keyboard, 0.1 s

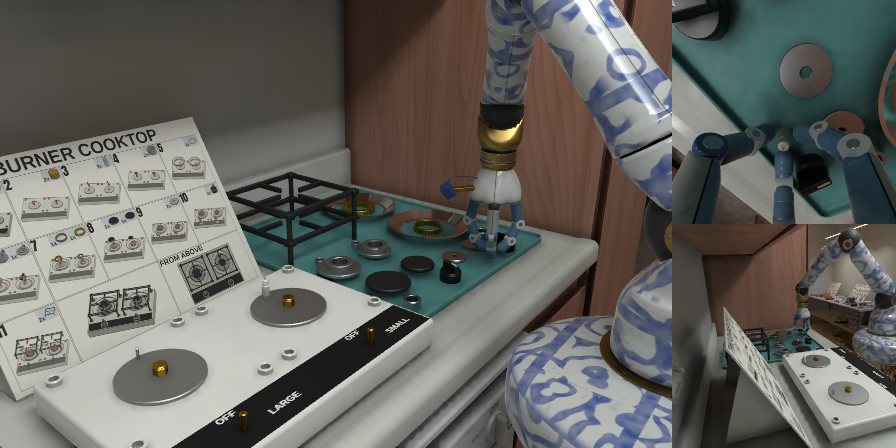R 271 444 1020, 0 100 0, 28 0 96, 21, tips 0 -18 147, 16 9 147, -16 9 146. Base. Camera 472, -1 36 93, 100 2 0

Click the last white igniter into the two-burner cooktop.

> x8 thumb 0 1 0
